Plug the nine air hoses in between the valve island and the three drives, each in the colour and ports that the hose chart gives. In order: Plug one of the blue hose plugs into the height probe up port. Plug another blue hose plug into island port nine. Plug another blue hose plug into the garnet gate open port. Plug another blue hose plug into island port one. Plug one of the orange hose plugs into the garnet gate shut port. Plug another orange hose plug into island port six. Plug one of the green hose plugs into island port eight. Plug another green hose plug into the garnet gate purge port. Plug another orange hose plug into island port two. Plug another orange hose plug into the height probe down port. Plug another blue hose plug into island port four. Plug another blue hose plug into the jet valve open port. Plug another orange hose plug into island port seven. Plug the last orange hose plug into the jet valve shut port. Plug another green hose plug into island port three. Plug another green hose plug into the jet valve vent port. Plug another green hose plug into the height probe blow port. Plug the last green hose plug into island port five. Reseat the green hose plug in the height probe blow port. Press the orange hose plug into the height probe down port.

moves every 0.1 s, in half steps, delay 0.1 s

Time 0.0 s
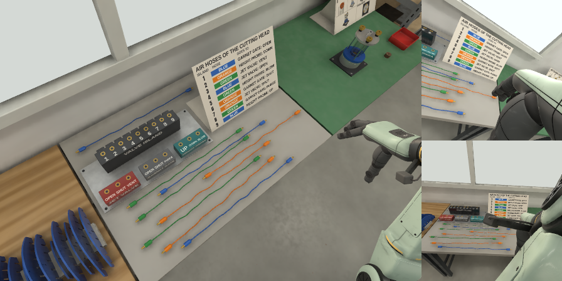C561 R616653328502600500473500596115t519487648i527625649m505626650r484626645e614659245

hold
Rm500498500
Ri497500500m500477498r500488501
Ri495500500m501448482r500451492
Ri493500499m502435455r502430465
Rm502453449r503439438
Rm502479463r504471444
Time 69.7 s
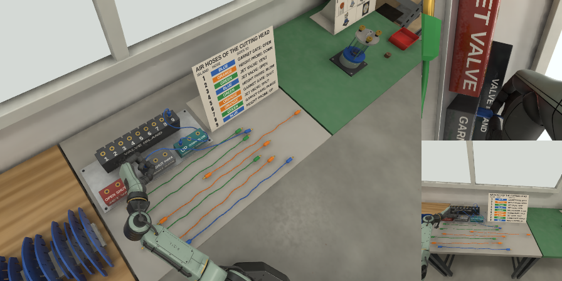C561 R459719348545537581418482554000t517546627i524569632m508552588r487549578e535703242

R500518500499532497500t505501501i501496498m500500499r500500499
R500518500499532497500m500500498
R500518500499532497500t506502500i501496498r500500498
R500516500498530499500m500500498r500500498
R500516500498526499500
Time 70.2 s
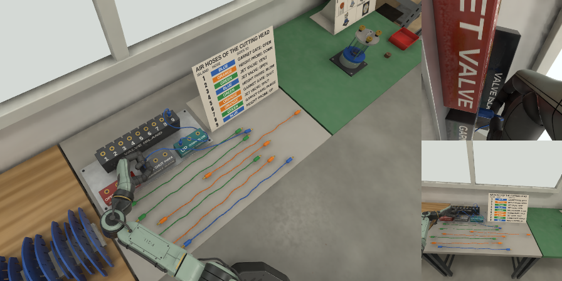C561 R460719347567537564438482576000t516546628i525568631m508552586r487549577e520691247

R500516500499522497500
R501516498499508497500i500496499
R501516498498490499500m500500499r500500499
R501514498498480499500
R501514498501476498500i501497499
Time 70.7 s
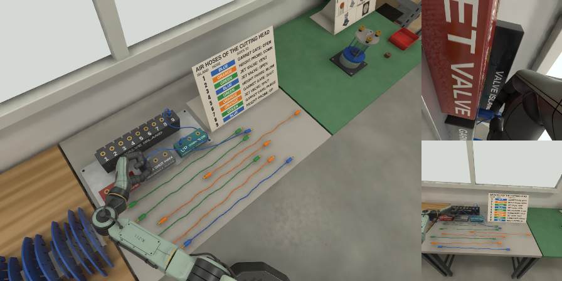C561 R460719347571538560442483580000t515545628i524568631m508552585r487549575e513684250

R501514498501474498500
R501514498501474498500t507502501m499500501r500500501
R501508498501478498500
R498494496i500497498m500500502r500500502
R496486495t505501500
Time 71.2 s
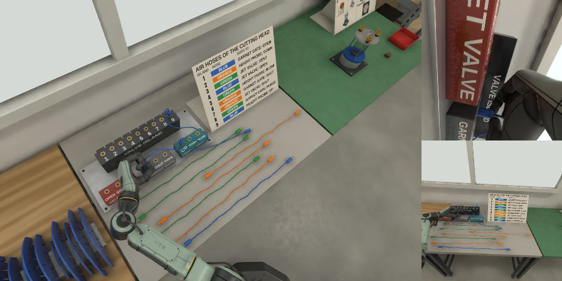C561 R460719347556538573426483565000t517546628i525569633m508552585r487549576e526697245

Rm500500502r500500502
R499498497
hold
hold
R498496499t501500500i500501500m500500501
R498490499t501496500i499504500r500500501
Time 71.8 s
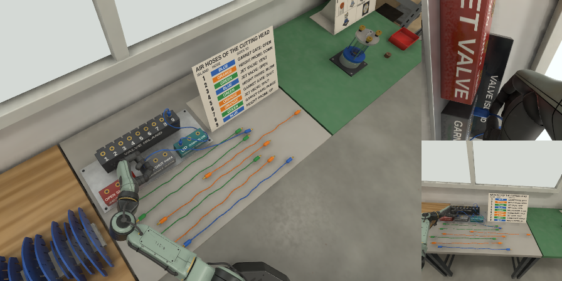C561 R459717347557537574426483565000t521546629i525566631m508552587r487549578e527698244

R494478494t501491501i499509500m500500502r500499502
R494462484t500490501i498511500
R506446473497500501500t500492500i499508500
R525440464t500496499
R553454461497502501500
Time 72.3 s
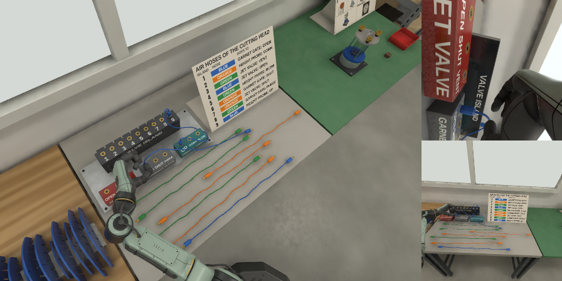C561 R459709343556538573426483565010t522536630i523577631m508552589r487548580e527698243

R581476463497504501500
R595492470497504501500
R598502477497504501500
R599510485496504499500
R601516493494504501500
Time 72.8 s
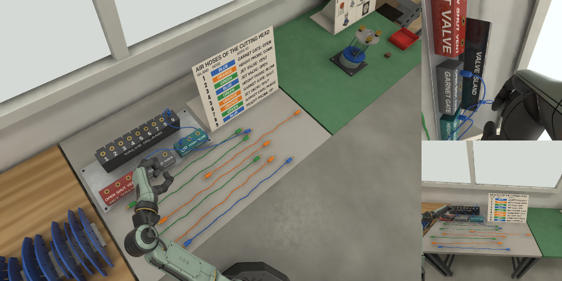C561 R480703334556541572427484566012t522534629i523578631m508552589r487548580e543709235

R602518513496504502500
R599518533496504499500
R592514545496504499500
R586510551494504501500
R585510557496504502500
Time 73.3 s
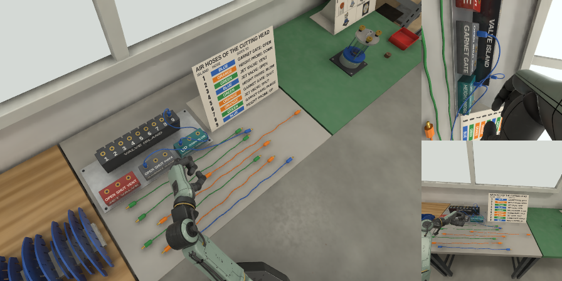C561 R507707339557545568429487569012t522534629i523578631m508552589r487548580e560715232

R583512563496502502500
R582514565494502501500
R579516565494502501500
R576514566496502502500
R575512568496502502500
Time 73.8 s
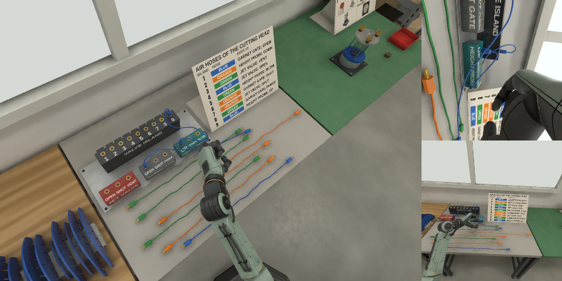C561 R530711356558550564431489571012t522534629i523578631m508552589r487548580e566716236

R576514570496502502500
R573516571496502502500
R568516575496502502500
R563518579
R553522579497500501500
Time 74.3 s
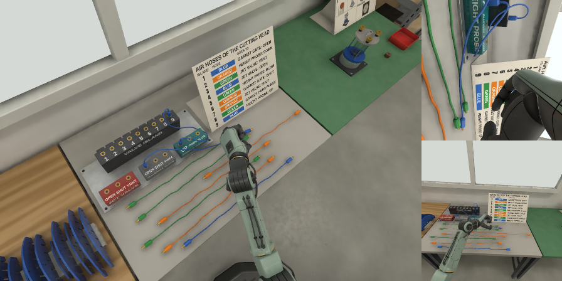C561 R552716378559554560433491573012t522534629i523578631m508552589r487548580e570712249

R543526575497500501500
R530534563499500502500
R519546547499500502500
R508548524
R500540507
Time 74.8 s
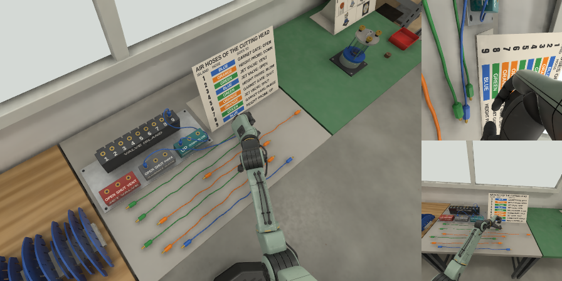C561 R562724394559556559433492574012t522534629i523578631m508552589r487548580e571708259

R498526499
hold
hold
hold
R502514501
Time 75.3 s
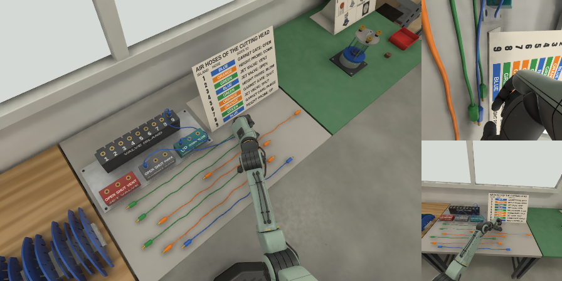C561 R562730395558556559433492574012t522534629i523578631m508552589r487548580e571709258

R505528503
R505530503
R502524501
R500514500
hold
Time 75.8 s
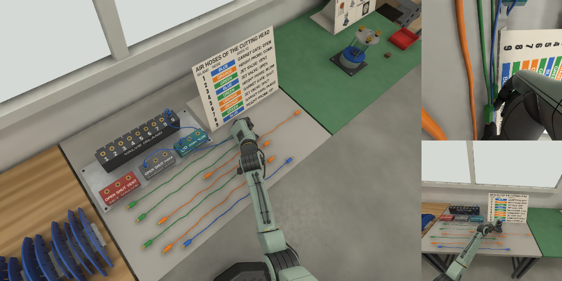C561 R563736396558556559433492574011t521535628i523578631m508552589r487548580e572709258

hold
Rt501503501i500496500
R502506501t501504501i500495500
Ri501495500
Rt502503500i501495500
Ri501495500
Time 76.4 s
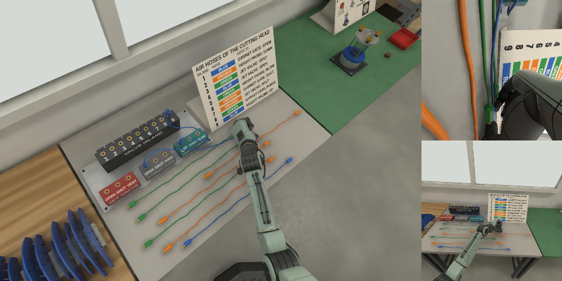C561 R563736396558556559433492574006t520538629i524574631m508552589r487548580e572709258

Rt502502500i501495500
Rt501502500i500494499
R501508498t501503500i501494499
Rt501500499i500498498
Rt502503498i501496497m500500498r500501498
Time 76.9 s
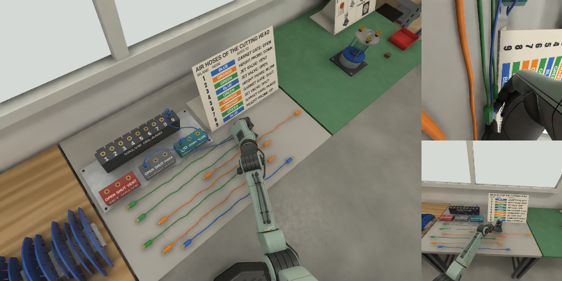C561 R563736396558556559433491574002t521540629i524570631m508552589r487548580e572709258

Rt502506497i501494496m500500496r500500496
Ri501493497
R499508497t502507498m500500496r500500496
Rm500500496r500500497
Ri501493498m500500496r500500497
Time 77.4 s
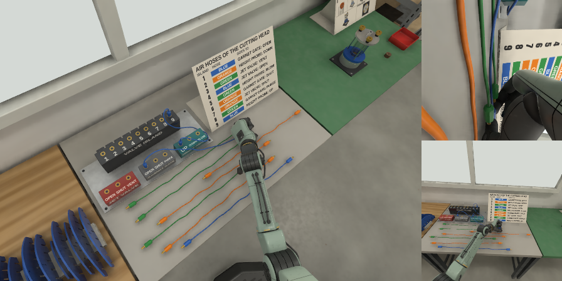C561 R563736396558556559433491574001t521540628i524569630m508552584r487548575e572709258

R500508500t502507497m500500496r500501497
hold
R501506498m500500496r500501497
R501502498
R501492498m500501497r500501497
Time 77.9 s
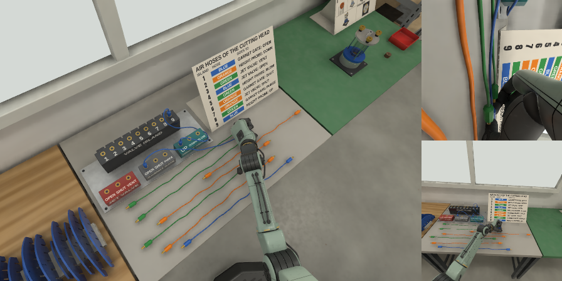C561 R563736396558556559433492574001t521540628i524568630m508552579r487549571e572709258

R500482500
R500470500t501506498i501496498m500502498r500501498
R501464498t501504498i501497499m500501499r500501499
R501470498m500500501r500501501
R500486500i500497499m500499502
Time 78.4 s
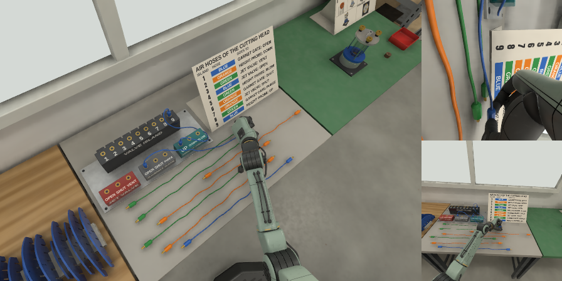C561 R563729396558556559433492574002t522540629i525568631m508554576r487551568e572708259

Rm500499502r500500502
R500500500
hold
R498488499499502502500
R494466498r500500499
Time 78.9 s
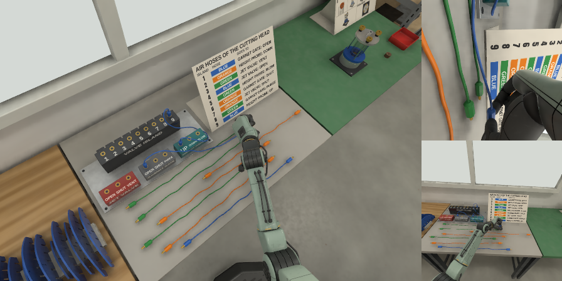C561 R563728396558556559433492574002t522540628i524568631m508553578r487551570e571708259

R479446495495500504500
R461434490492498509500m500501499
R442432485488498514500t501505498i501496498
R429436481486500517500t501506498i501495498r500500499
R421444478485500519500t501507497i501494497m500500499
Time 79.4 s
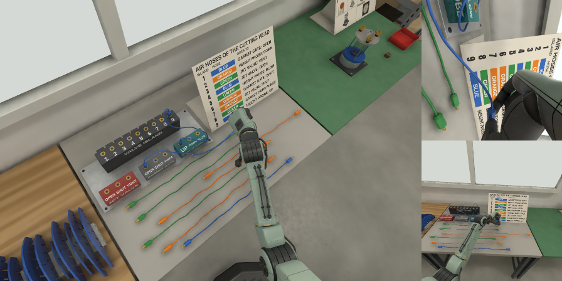C561 R553713393553565555433491574002t522540628i524568631m508554577r487551569e567704265

R416454477482500519500t501508496
R412460477481498521500t501509496i501493497
R407462476481498521500i501492496r500501499
R407466476480500523500
R408472472479500524500
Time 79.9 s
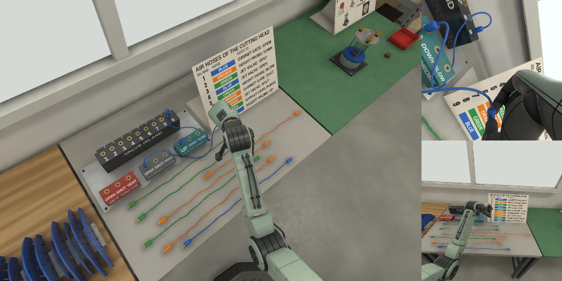C561 R530702386540580545434491575001t521540628i524568631m508554576r487551568e559698272

R409474470478498526500
R411474471479498527500i502493497
R411476474479498527500
R409480475478498526500
R407484473478498526500i501492496
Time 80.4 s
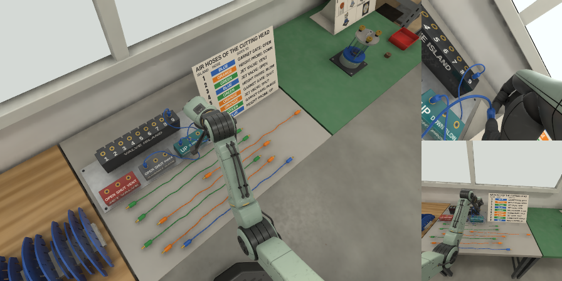C561 R504696378519594528436490576001t521540628i525568631m508554576r487552567e549690278

R407488473479498527500
R409490475479498527500
R411490474479498527500
R409492475479498527500
R407496476480498525500
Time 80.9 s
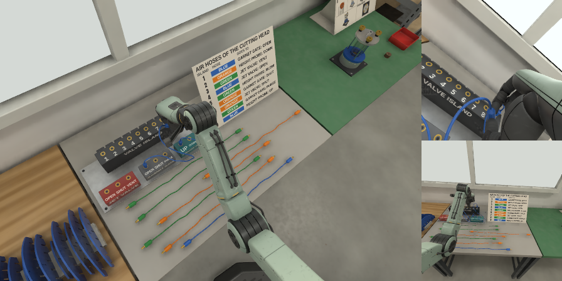C561 R477692369495600508437491577001t521541628i525568631m508554576r487552567e541682282

R406498475480498525500
R407498473480498525500
R407498476483500525500t503509495
R407504476483500525500
R407506476484498523500
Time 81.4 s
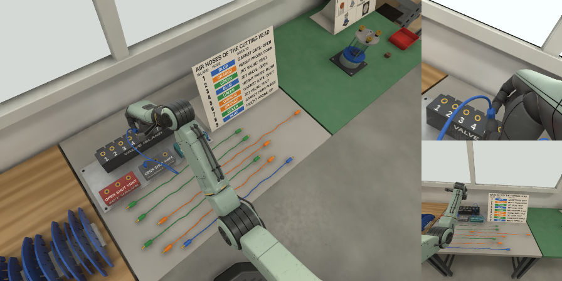C561 R450691361473596488437492578001t521540628i525568631m508554576r487552567e534675283

R409508475485500522500
R412514477487500520500
R419528477488500518500
R436542484492500516500
R461556490494500513500
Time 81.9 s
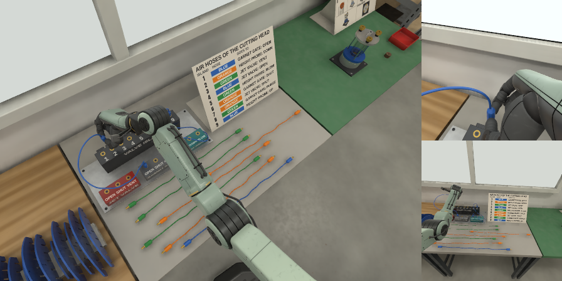C561 R424694353456586474438492578001t522540628i525568631m508554576r487552567e525667283

R482558498496502509500
R494552501498502506500
R501536503
R501516503t501509496i500494497
Rt501508497i500494498
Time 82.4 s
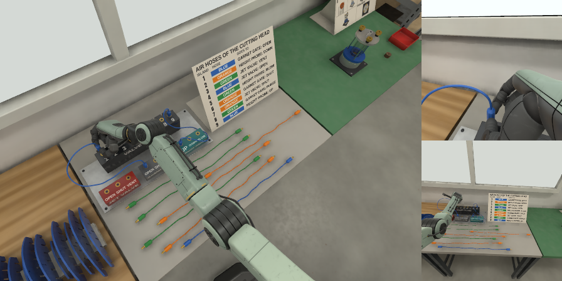C561 R418707352451582470438491578001t522540628i525568631m508554576r487552567e524667283

Rt501505498i500497499m500500499
hold
Rm500500501r500499501
Rm500500501
hold
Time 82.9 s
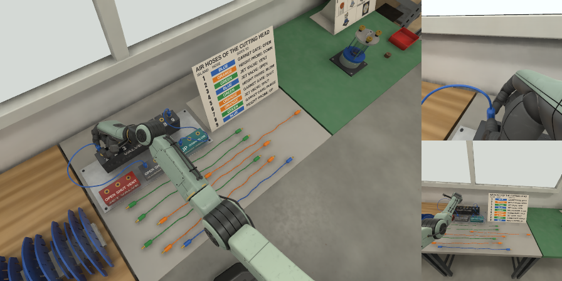C561 R418708352450582470438491578002t522540629i524569631m508554576r487552567e524667283

hold
R505510496499500502500
R506518494499500504500t501506497i501495498
R505518496t501507496i501494497
R501514498t501507497i501495498
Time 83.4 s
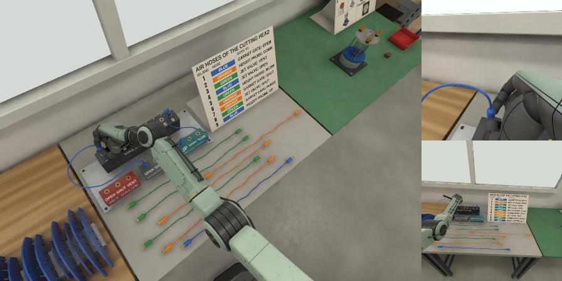C561 R418710351449581470439490578002t522540628i524569631m508554576r487551568e525669282

R501514498
R501512498m500500499r500501499
R499512497
R498512499t501508496i501494497
R498512499t501509496i501492497
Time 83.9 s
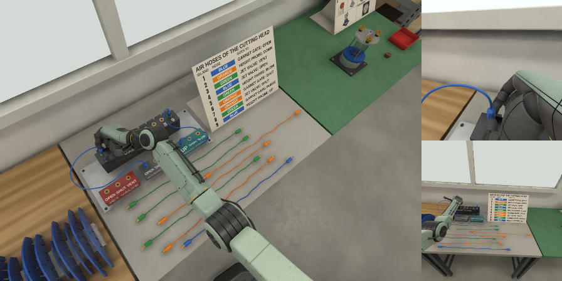C561 R419713351449581471439490578001t522541628i525569631m508554576r487552567e526670282

Rt501510495i501491496
R499506497t502512494i502490495
Rt501513494i502489495
Ri502488494
Rt502515492i503486493
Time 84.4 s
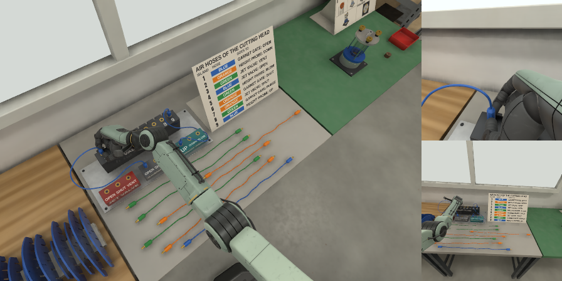C561 R419713351449581471439490578001t522541628i524568631m508554575r487552567e525670282

Rt502517491i503485492
R499508497
R497510498
R497516498
R495520497
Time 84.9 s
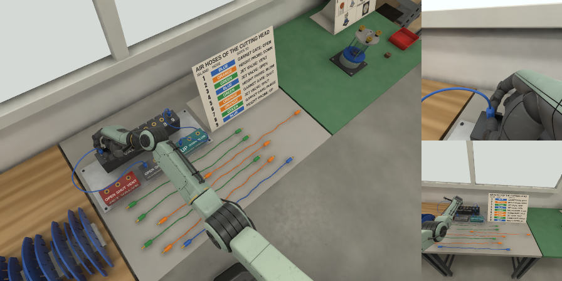C561 R419714351449580470439490578000t522541628i528568631m508554575r487552567e525669282

R495526497
R493530496
R493532496
Rt502516493i499485491
hold
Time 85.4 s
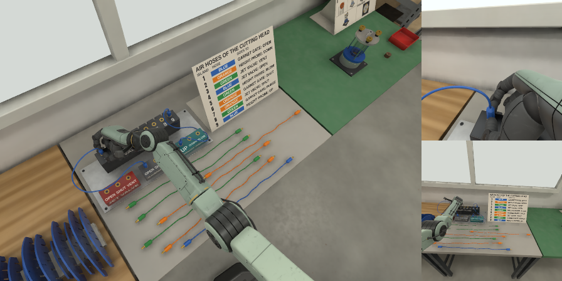C561 R419714351448580471439489578001t523541627i529568630m508554575r487552567e525668282

R498518496
R501506496
R502504497
hold
hold
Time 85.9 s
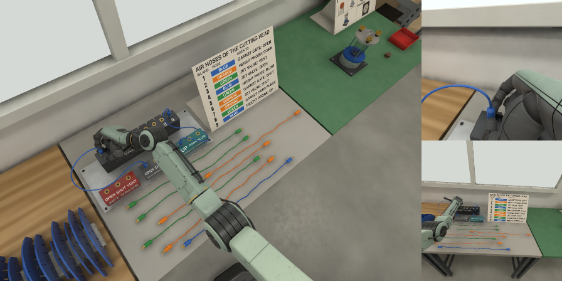C561 R419714351449581470439490578001t523541628i526568630m508554575r487552567e525670282

R499502497t502512495i501488494
R499500497t500504498i500495498
R499492497t500499500i499500500
R498482496i499501500
R498474496t500499499
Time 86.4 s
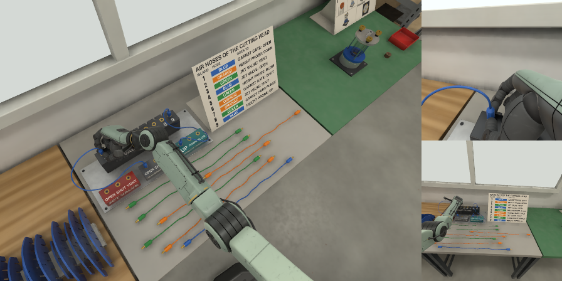C561 R419714351449581470439490578002t522541628i526569631m508554575r487552567e525670282

R497468498t501499499i501500499
R498470499t501497499i501502499
R497474501t501496500i501503499
R498488499t500497501i499505500m500499503r500499502
Rt500500501i498503500m500499507r500497507
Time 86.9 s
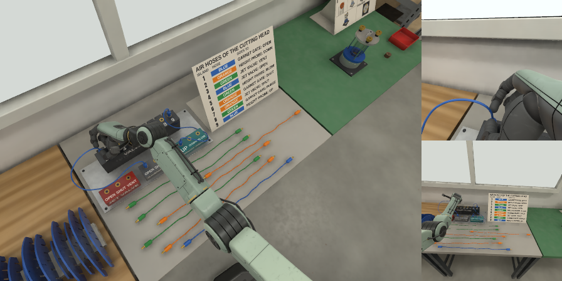C561 R418706350449581470439490578006t523537627i527572630m508554575r487552567e525670281

R500500500r500497509
Ri498501500m500500507r500498508
Rm500500507r500499506
Rt499501500m500500506
Rt499503500i500497500m500500504r500500502
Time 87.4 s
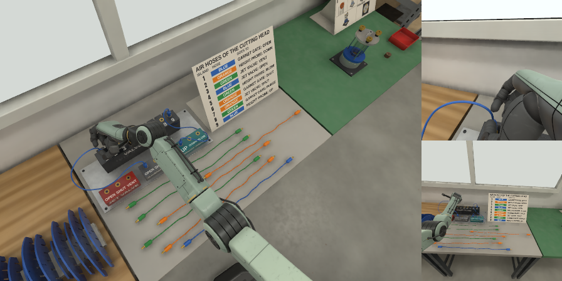C561 R418706350449581470439490578008t523537628i524575630m508553585r487548577e525669281

R501502498t499504500i500496500m500500502r500500501
R501504498t500504500i500495500
Ri500495500
R500502500t500502500i500496500
R500504500t500498500i500499500
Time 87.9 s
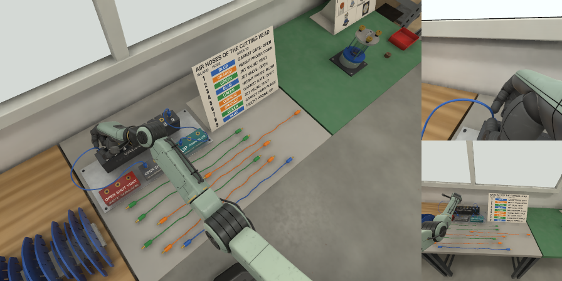C561 R418706350449581470439490578001t522541628i524570630m508552589r487548579e525670281

R500504500t501501498i501498498m500500499r500500499
R500504500t501509496i501491496m500500496r500500497
R500506500t502515493i503487493r500500496
R499508502i502488494m500500496
R499512502t501514494i502489494m500500496r500500497
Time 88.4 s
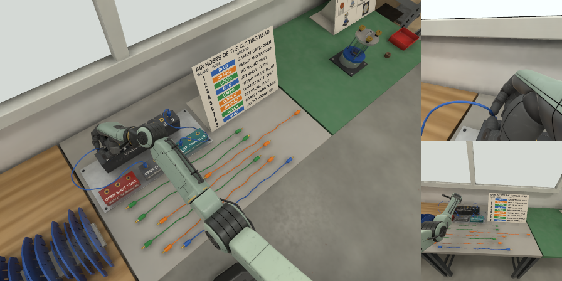C561 R418707350449581470439490578000t523543627i525565629m508552586r487548577e525670281

R496520502t501513495i501490495m500500496r500500497
R494528501t501512495i502491496m500500496r500500497
R496534499t500511496i501493497m500500496r500501497
R496536499t500510496i501494498m500500496r500501497
R497532501t499509496i500496499m500500497r500501497
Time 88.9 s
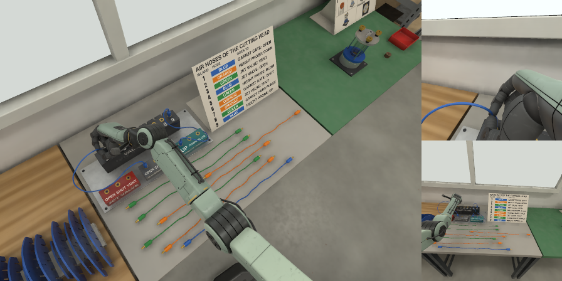C561 R418708350448580471439489578000t524543628i526563627m508552580r487548572e525669281

R499518502t499508497i500497500m500501497r500501497
R499504502
R501496503t499507497i500498500m500501499r500501498
Rt499507497i500498500r500502499
Rt499506497i500499500
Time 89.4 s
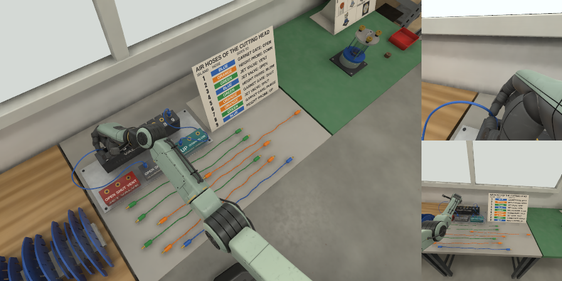C561 R418708350449581470439490578000t524542629i526563628m508554576r487550568e525669281

Rt499505498i500499501
R499500502t499504498i500500501m500500503r500499502
Rt499503499m500499504r500498504
Rm500499505r500498505
Rm500499505r500499504
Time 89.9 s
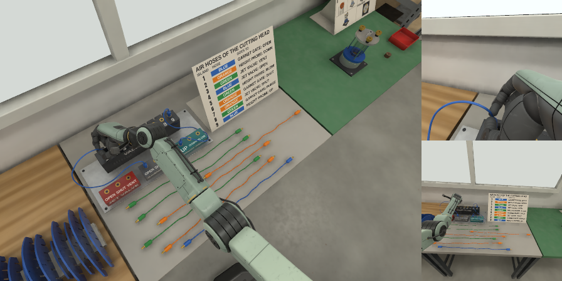C561 R418708350449581470439490578000t523542630i525564630m508553579r487550570e525669282

R500500500t499501499i499502501m500500503r500499503
R500496500t499493501i498512503m500499504r500499504
R503486502t498483501i497517502m500499504r500499506
R511470505t498482502i497520502m500499505
R516448506t499487501i498516500m500501505
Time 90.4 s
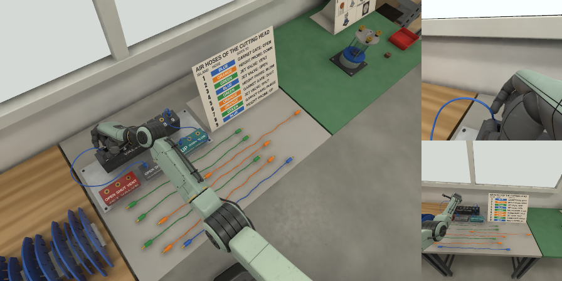C561 R418707351449581470439490578008t522536631i523575632m508552585r487548576e525669282

R518426505t500493500i499510500r500500501
R525430495499500497500
R536456476
R545476463499500497500
R550484454499500497500
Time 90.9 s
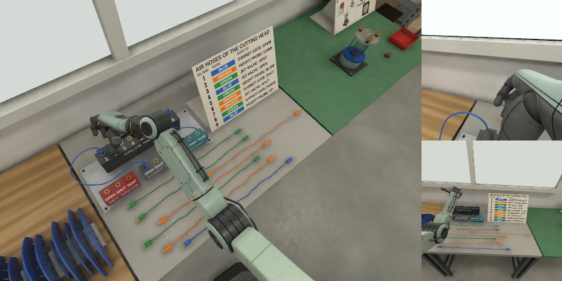C561 R424691349449581471439490579031t522521631i522591632m508553590r487548579e528673281

R557488447501500496500
R562494443499500494500
R569496440499500494500
R576498441499500494500
R581504441497500493500
